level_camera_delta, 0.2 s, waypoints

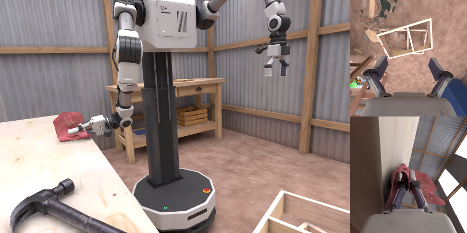R -431 227 819, -85 11 -51, 3 -96 -26, 2. L 444 55 943, 0 100 0, 86 0 51, 96. Camera 1035, -1 22 98, 100 6 0

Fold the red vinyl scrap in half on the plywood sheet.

R500504500488502492501 L500500500
